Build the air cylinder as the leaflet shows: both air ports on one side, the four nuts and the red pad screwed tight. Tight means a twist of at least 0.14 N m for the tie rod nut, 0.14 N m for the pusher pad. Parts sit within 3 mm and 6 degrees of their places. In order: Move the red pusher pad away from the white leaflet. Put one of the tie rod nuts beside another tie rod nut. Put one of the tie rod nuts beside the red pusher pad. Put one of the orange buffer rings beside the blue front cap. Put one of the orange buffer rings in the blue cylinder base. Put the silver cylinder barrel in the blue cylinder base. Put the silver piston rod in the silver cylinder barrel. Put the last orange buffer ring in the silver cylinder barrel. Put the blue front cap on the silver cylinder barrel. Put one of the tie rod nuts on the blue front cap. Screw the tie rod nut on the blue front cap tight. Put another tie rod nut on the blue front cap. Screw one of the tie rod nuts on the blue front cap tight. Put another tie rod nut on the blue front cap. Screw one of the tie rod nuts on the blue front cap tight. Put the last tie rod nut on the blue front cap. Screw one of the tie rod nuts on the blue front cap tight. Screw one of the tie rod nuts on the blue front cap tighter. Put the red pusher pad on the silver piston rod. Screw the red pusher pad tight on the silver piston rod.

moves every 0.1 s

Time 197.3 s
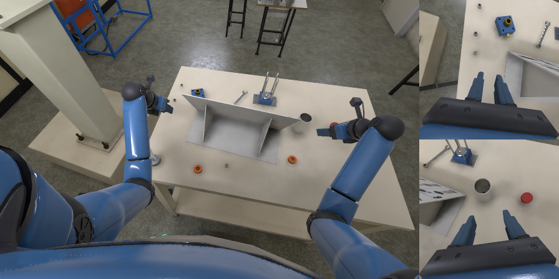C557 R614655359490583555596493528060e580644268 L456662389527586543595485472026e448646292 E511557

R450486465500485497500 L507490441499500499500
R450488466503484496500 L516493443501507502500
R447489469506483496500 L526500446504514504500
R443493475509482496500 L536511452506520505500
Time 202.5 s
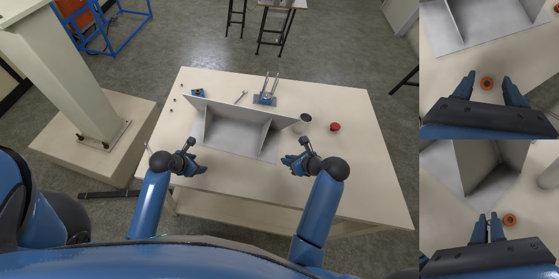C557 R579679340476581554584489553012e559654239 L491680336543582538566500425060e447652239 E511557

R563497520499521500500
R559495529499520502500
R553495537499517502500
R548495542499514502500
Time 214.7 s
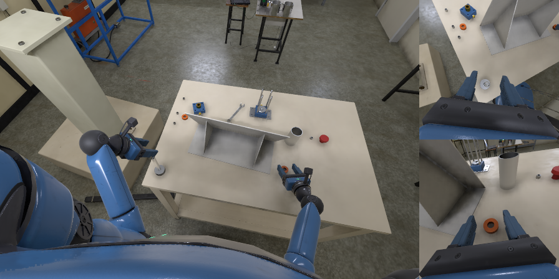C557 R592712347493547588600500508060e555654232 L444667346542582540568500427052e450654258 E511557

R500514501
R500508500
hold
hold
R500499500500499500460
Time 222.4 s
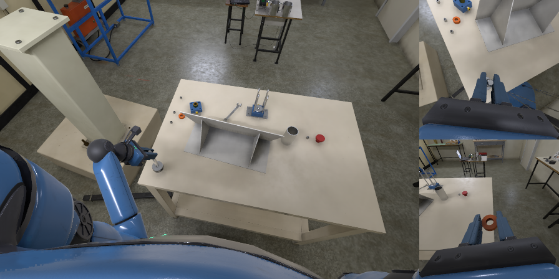C557 R678657281516545588598486490033e591648233 L444677345542582540568500427016e453654253 E511557

B499479503
B498476504
B498474504
B498472504
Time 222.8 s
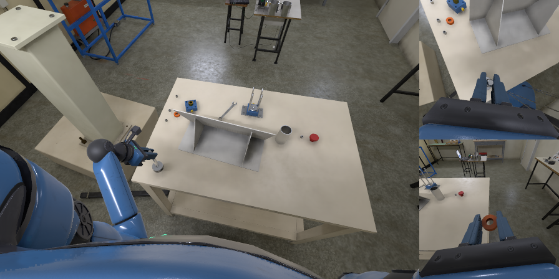C557 R678657281516545588598486490033e591647233 L444677345542582539568500427016e453654253 E511557

B498469504
B498467505
B498465505
B497463505
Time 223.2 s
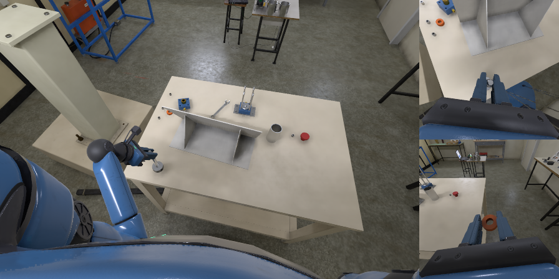C557 R678657281516545588598486490033e590648233 L444677345542582540568500427016e452654253 E511557

B497461506
B497459506
B497457506
B497455506
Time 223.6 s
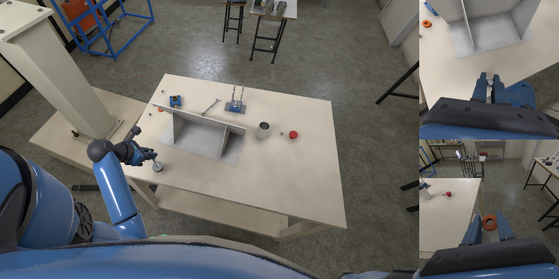C557 R678657281516545588598486490033e590648233 L444677345542582540568500427016e452654253 E511557

B497454507
B497453507
B497451507
B497450507
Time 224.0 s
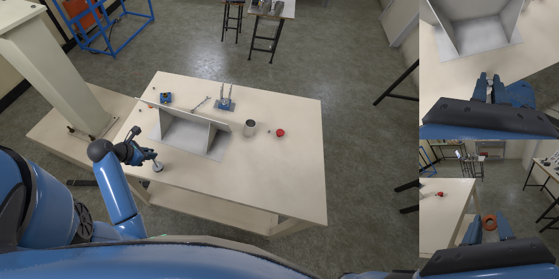C557 R678657281516545588598486490033e590647233 L444677345542582540568500427016e452654253 E511557

B497449507
B497448507
B496447508
B496447508
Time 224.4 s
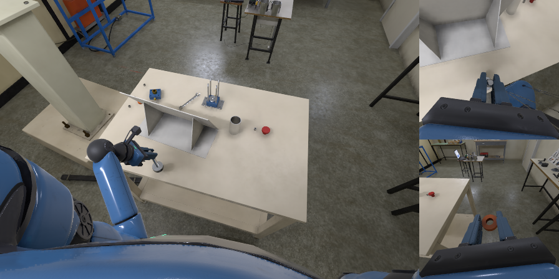C557 R678657281516545588598486490033e590648233 L444677345542582540568500427016e452654253 E511557

B497446508
B497445508
B496445508
B496445508
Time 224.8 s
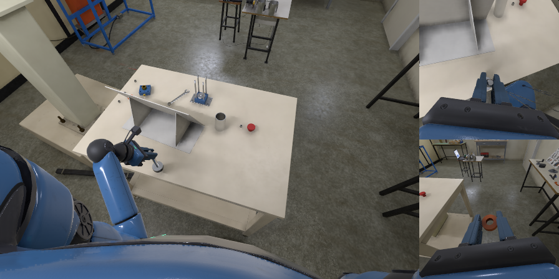C557 R678657281516545588598486490033e590647233 L444677345542582540568500427016e452654253 E511557

B496445508
B496445507
B496445507
B497446508
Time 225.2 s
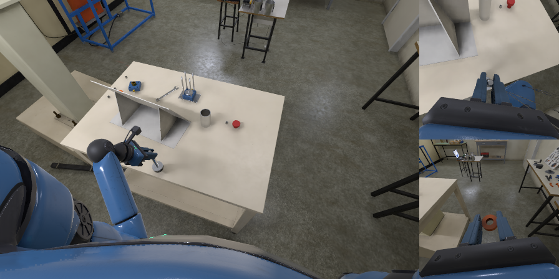C557 R678657281516545588598486490033e590648233 L444677345542582540568500427016e452654254 E511557

B497446508
B497447508
B496448508
B496449507
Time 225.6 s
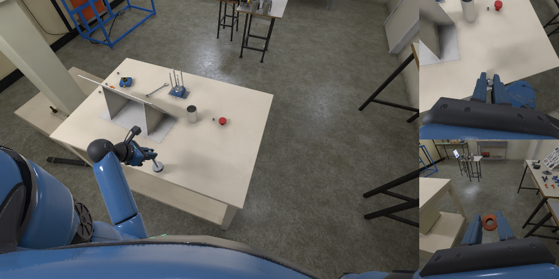C557 R678658281516545588598486490033e590647233 L444677345542582539568500427016e452654253 E511557

B497449507
B497450507
B497452507
B497454507
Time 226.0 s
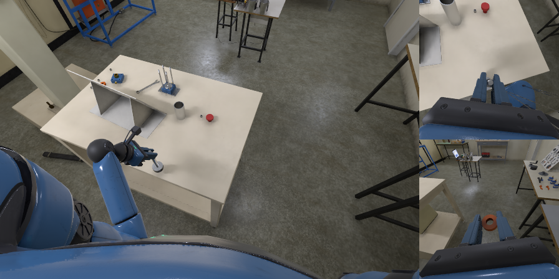C557 R678658281516545588598486490033e590648233 L444677345542582540568500427016e452654254 E511557

B497455507
B497456506
B497458506
B497460506
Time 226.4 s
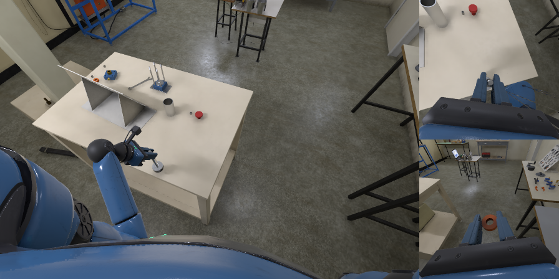C557 R678657281516545588598486490033e592648233 L444677345542582540568500427016e454654253 E511557

B497462505
B498464505
B498466505
B498468505
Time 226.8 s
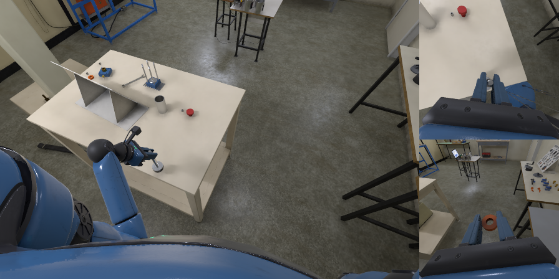C557 R678658281516544588598486490033e592648233 L444677345542582540568500427016e454654253 E511557

B498470504
B498472504
B498475503
B499478503
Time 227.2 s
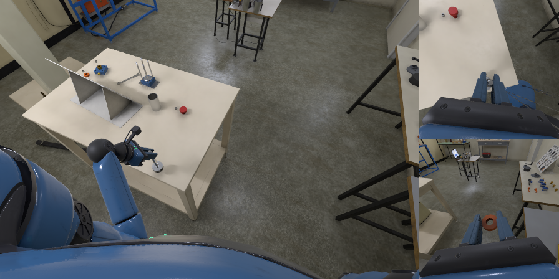C557 R678658281516545588598486490033e590648233 L444677345542582540568500427016e452654254 E511557

B499480503
B499483503
B499485502
B499488501
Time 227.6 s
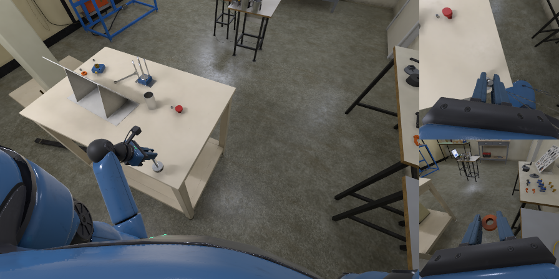C557 R678658281516545588598486490033e590647233 L444677345542582540568500427016e452654253 E511557

B499491501
B499494501
B500496501
B500498501
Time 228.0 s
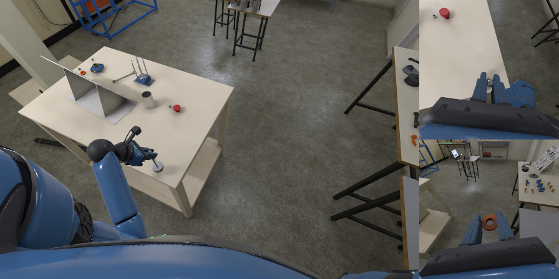C557 R678658281516544588598486490033e590648233 L444677345542582540568500427016e452654254 E511557

B502497503
B505493507
B508488513
R503502501 B511483518
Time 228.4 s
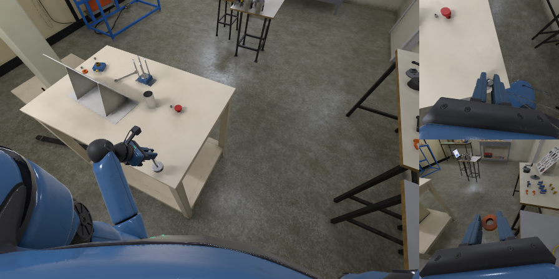C557 R678657281516544588598486490033e592648234 L444677345542582540568500427016e454654254 E511557

B514479523
B517475527
B520471532
B524467537
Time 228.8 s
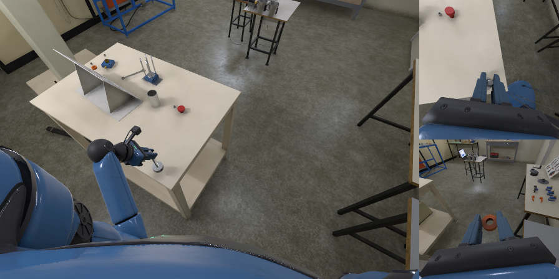C557 R678657281516544588598486490033e592648236 L444677345542582540568500427016e454654254 E511557

B526463541
B529460544
B531457548
B533454552
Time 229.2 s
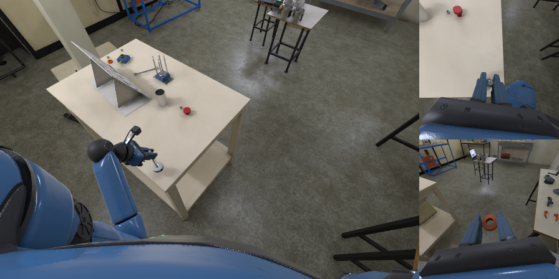C557 R678657281516544588598486490033e591648234 L444677345542582540568500427016e452654254 E511557

B535451555
B538449557
B539447559
B540446561
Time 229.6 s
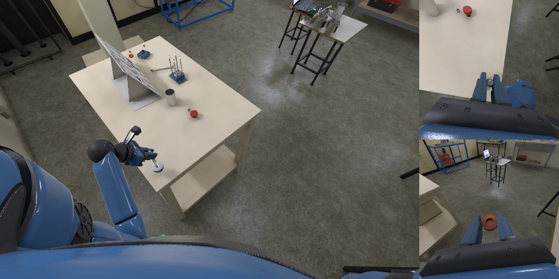C557 R678657281516544588598486490033e590648234 L444677346542582540568500427016e452654254 E511557

B541444563
B543443565
B543443565
B543443565
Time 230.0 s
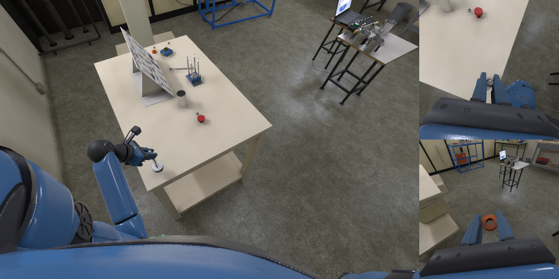C557 R678657281516544588598486490033e594648238 L444677346542582540568500427016e455654254 E511557

B542442565
B542442565
B542444563
B541445562
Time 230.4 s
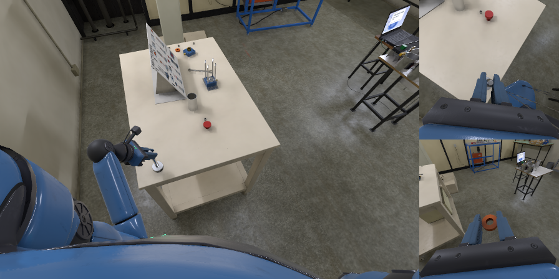C557 R678658281516544588598486490033e590648234 L444677345542582540568501427016e452654254 E511557

B540446561
B539448559
B537450556
B534452554
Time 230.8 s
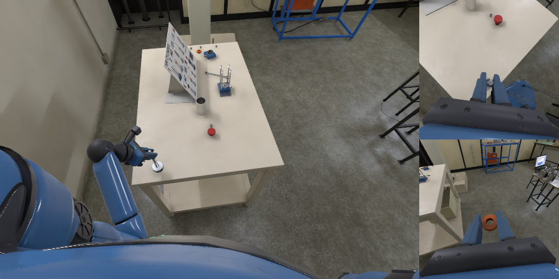C557 R677658281516545588598486490033e590647233 L444677345542582540568500427016e452654253 E511557

B532455551
B530458547
B528461543
B525465539
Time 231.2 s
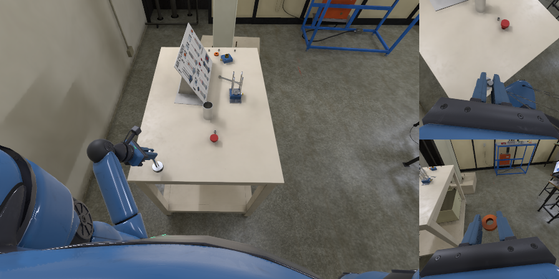C557 R678658281516545588598486490033e590647233 L444677345542582540568500427016e452654254 E511557

B522469535
B519472531
B516476526
B513481521
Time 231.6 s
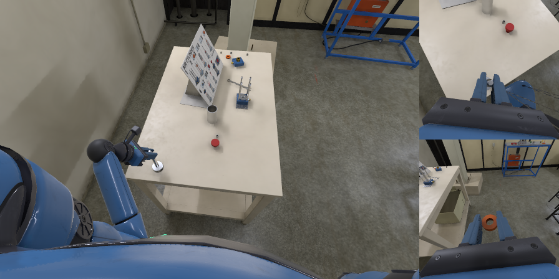C557 R677658281516545588598486490033e590647233 L444677345542582539568500427016e452654253 E511557

B510485516
B507490511
B503495506
hold
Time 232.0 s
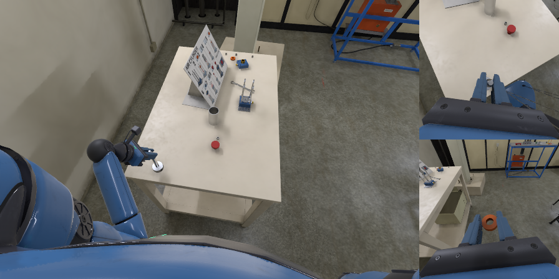C557 R677658281516545588598486490033e589647233 L444677345541582539568500427016e451654253 E511557

hold
hold
hold
hold
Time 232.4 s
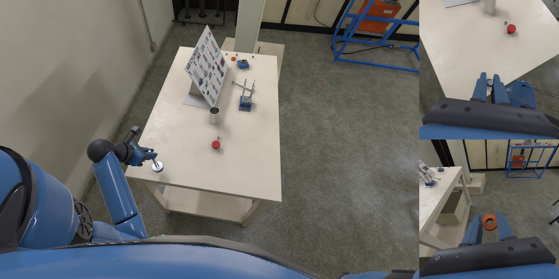C557 R678657281516544588598486490033e591648233 L444677345542582540568500427016e453654254 E511557

hold
hold
hold
hold
